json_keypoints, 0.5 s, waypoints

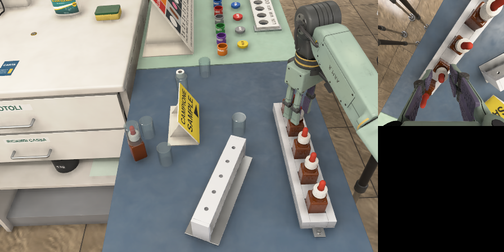R 464 4 102, 0 0 -100, 84 55 0, 39. Base. Camera 697 639 715, 5 -70 -71, -100 1 -8
{"arm": {"points": [464.7, 4.4, 222.0, 440.0, -11.6, 102.0, 488.9, 20.5, 102.0]}, "base": [0.0, 0.0, 0.000]}

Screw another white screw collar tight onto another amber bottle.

{"arm": {"points": [464.5, 6.0, 220.2, 450.1, -19.7, 100.3, 478.5, 31.5, 100.2]}, "base": [0.1, 0.0, 0.000]}
